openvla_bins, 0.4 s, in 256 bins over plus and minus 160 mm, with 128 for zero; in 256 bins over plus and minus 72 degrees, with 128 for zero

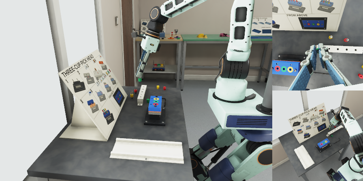R 17 -87 1005, -31 90 32, -15 -37 92, 9. Camera 1314, -2 -93 -38

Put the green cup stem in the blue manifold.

160 162 63 127 110 121 0
